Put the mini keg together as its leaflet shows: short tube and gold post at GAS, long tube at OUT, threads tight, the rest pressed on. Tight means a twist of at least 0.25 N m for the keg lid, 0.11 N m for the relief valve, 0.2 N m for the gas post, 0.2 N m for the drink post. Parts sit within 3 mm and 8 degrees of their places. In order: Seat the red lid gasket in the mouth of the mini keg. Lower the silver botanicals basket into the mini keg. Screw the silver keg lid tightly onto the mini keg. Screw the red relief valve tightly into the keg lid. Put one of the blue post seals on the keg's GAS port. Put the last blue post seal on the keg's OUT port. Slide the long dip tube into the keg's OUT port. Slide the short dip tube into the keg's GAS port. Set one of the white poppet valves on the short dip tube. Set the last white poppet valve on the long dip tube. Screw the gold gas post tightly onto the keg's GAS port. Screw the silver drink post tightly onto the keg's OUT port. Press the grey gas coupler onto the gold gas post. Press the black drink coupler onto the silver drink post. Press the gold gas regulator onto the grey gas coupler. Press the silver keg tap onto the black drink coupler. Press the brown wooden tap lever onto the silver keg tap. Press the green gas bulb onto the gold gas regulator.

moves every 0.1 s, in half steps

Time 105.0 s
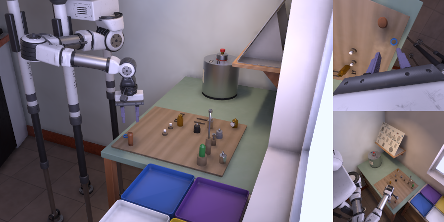C527 R461664551500600500401500489044e372589557

R462552482
R482532491
R493514497
hold
hold
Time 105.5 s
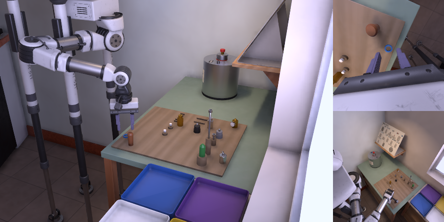C527 R455672548500600500401500489044e368592560

R500502500
R500520500
R499540502
R501540503
R502530501
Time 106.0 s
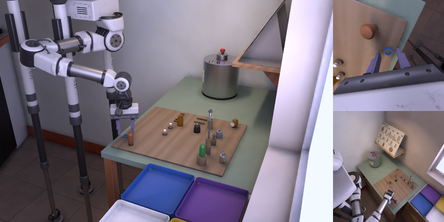C527 R455678549500600500401500489044e369595559

R500518500
R500512500
hold
hold
hold
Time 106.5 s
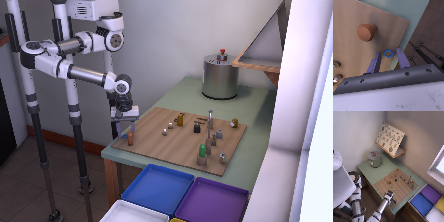C527 R455681549500600500401500489044e369597559

R500500500500500500468
hold
hold
hold
hold
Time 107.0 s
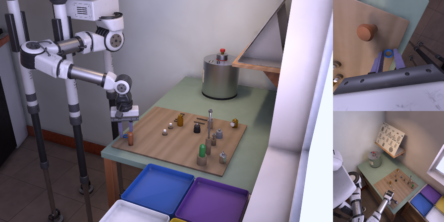C527 R455681549500600500401500489025e369597559

hold
hold
hold
hold
hold
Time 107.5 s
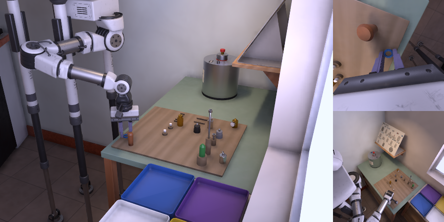C527 R455681549500600500401500489024e369597559

R508482506
R518462518e511488492
R542450538500498500500e527490476
R561450554
R574452567500496500500
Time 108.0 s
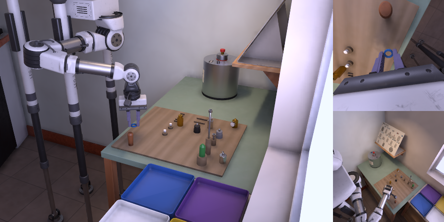C527 R465671557500600500401500488024e375595554

R575454570500496500500
R576456573500496500500
R576458573500496500500
R578460573500496500500
R578460573503494499500
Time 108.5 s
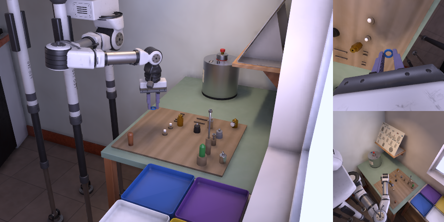C527 R483661573500600499401500485024e400591539

R576458573503494499500
R576458573
R575460574500496500500
R575462574500494500500
R575460574500494500500e630484508
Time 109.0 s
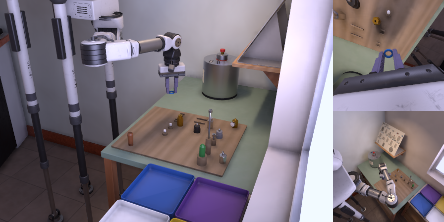C527 R505649593500600499402499480024e434586534

R575460574501496498500
R574460576501496498500
R574462576500494500500
R574462576500494500500
R574462576501494498500
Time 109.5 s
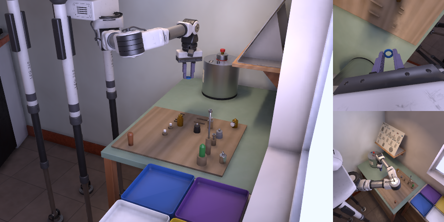C527 R524639612500600499403499476024e466580541

R572462575501496498500
R571462577503496499500
R573462578501496498500e587486564
R574464576500496500500
R574466576500496500500
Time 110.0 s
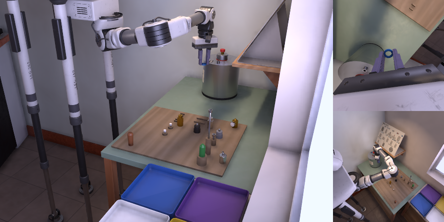C527 R544629632500600500404500472024e489575556

R574466576501496498500
R572470575501496498500
R571476573
R559492558
R539508539
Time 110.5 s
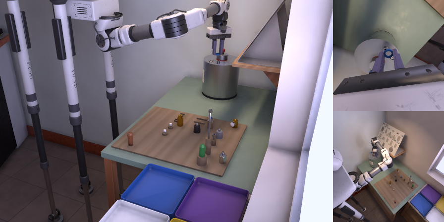C527 R561624649500600500405500470024e506572576

R519512516
hold
hold
R500500500
R500502500
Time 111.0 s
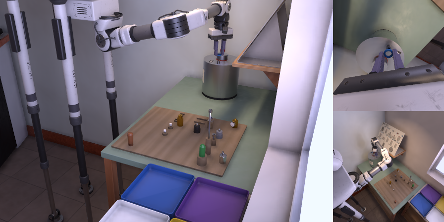C527 R562625650501600500405501470024e507573578

R500512500
R498524499
R498530499
R498530499
R500524500
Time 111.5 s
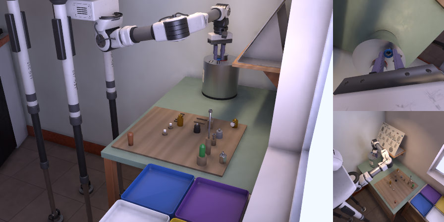C527 R562631650500600500405500470024e508575578

R500516500
R500510500
R501506498
hold
hold
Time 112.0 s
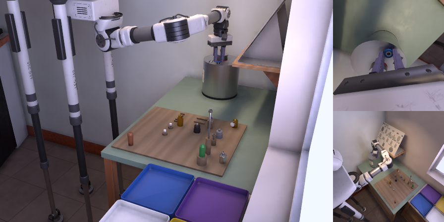C527 R562633650501600500405501470024e508577577

hold
R499508502
R499514502e502514496
R500514500
R500510500
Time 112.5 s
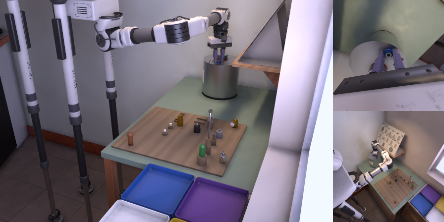C527 R562635650500600500405501470024e508579577

hold
hold
R500502500500500500515
R500502500500500500512
hold
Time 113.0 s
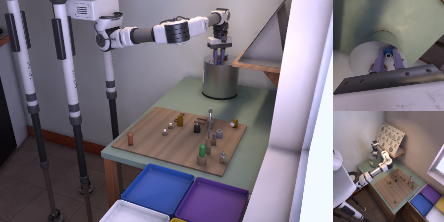C527 R562635650501600500405501470024e508579577

hold
hold
R500500500
hold
hold
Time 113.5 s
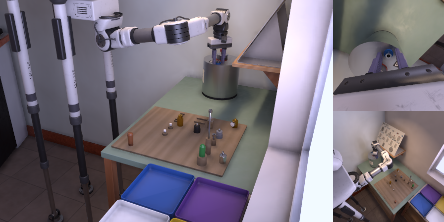C527 R562636650501600500405501470036e508579577

R499478493
R496460480500500500496
R490454446
R482464413500498500500
R479476392500498500507
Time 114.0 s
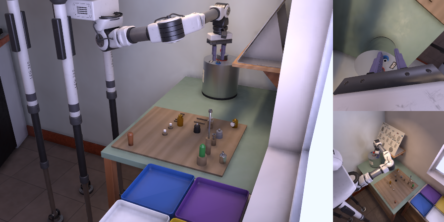C527 R559627637501600500405501469032e502575570

R478484389
R478490389
R478492389e437506438
R479492388499498502500e435510442
R479492388e434506448
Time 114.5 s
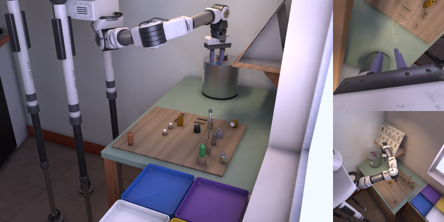C527 R554625611501600500405501469032e485575553

R481492388e434506452
R481492388
R481494388
R481494388500498500500
R481494388
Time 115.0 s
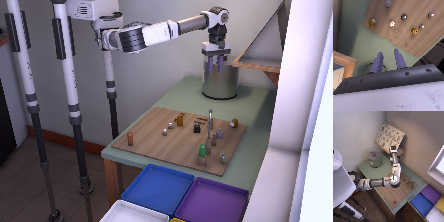C527 R548623580500600500405500467032e468577543

R482496387
R484498387
R484500387499498502500
R484502387
R483504389e464516487
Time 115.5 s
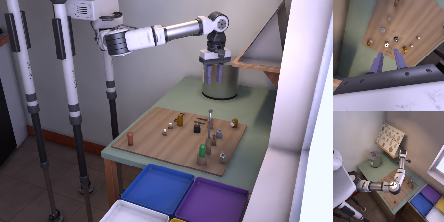C527 R543622554500600500406500466032e456578538

R483506389498500499500
R484510387
R484512387
R484514392500498500500
R487518413
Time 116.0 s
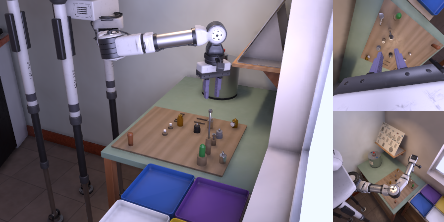C527 R539625525500600500406500466032e450581536

R491520440
R495514469
hold
hold
hold
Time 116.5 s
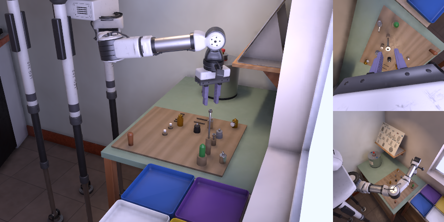C527 R537627517500600500406500465032e450583536

hold
R501520498
R504536497
R504538497
R502526501
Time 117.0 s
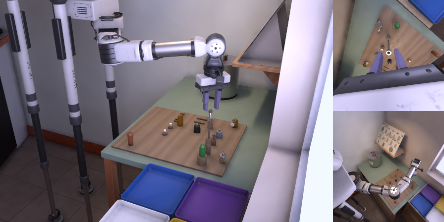C527 R538633517500600500406500465032e450585535

R497518501
R498510499
hold
R502502501
R502500501500500500468
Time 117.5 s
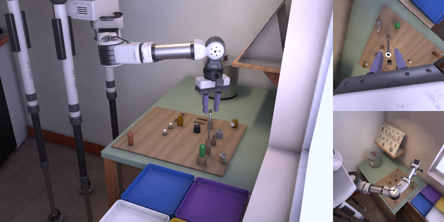C527 R537635517500600500406500465032e450587535

R500500500
hold
hold
hold
hold
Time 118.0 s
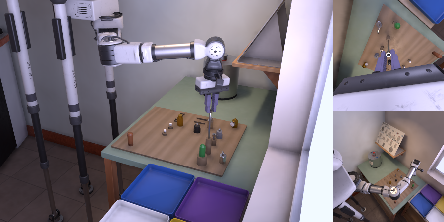C527 R537635517500600500406500465013e450587535

hold
hold
R500476500
R500450500498500499500
R500432500
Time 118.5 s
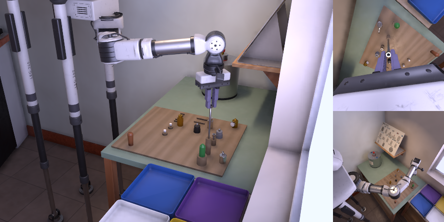C527 R537629517500600499406500465013e450584535

R500430500
R500426500
R502426505
R507434537500498500500
R512444571500496500500
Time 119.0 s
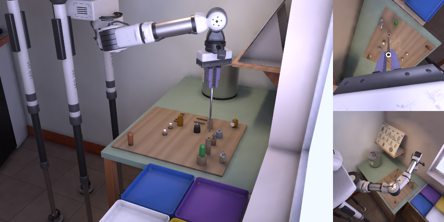C527 R538611522500600499406500465013e452575538

R514456594500492500500e502454514
R515462601500490500500
R515466603502490501500
R517468606502490501500
R517470606502488501500
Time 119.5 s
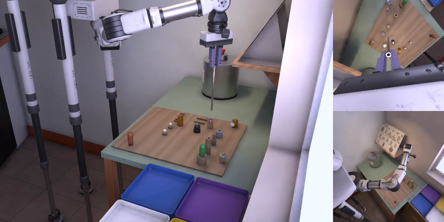C527 R542603545500600499409500458013e455566541

R517470606500486500500
R515470605500486500500
R518472604500486500500
R518472604502486501500
R517472606502486501500e550494524
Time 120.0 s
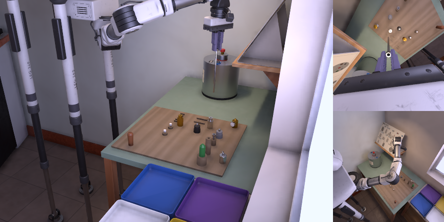C527 R548594575500600499416499446013e464560547

R517472606500486500500e553496528
R520474605501484498500e555492533
R520474605500484500500
R517474606500486500500
R517474606500486500500
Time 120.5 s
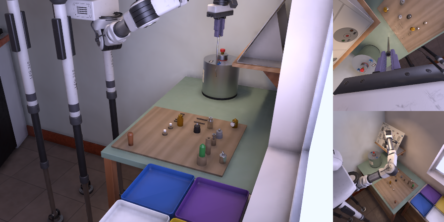C527 R553588602500600499424499435013e478557556

R519474607503486499500
R520474605503488499500
R520476605501488498500
R519478607500488500500
R516480608500490500500
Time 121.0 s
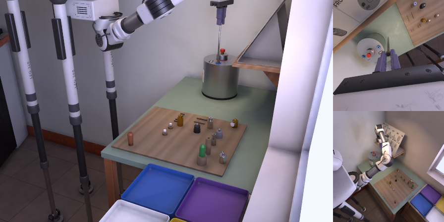C527 R558582626500600499431500428013e492552572

R517484606500492500500
R515490601500492500500
R512502579
R508514553
R503512526
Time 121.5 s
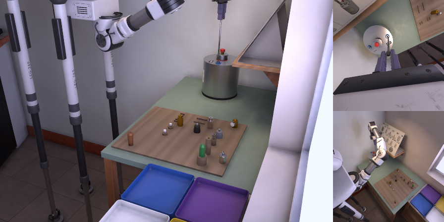C527 R562581649500600499435500424013e501550587

hold
hold
R500500500
R502504501
R502516501
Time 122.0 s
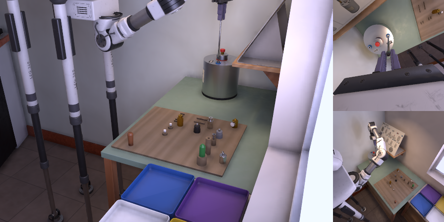C527 R562582650500600500434500424013e502550588

R501528503e508518493
R499528502
R500520500
R500512500
R500508500
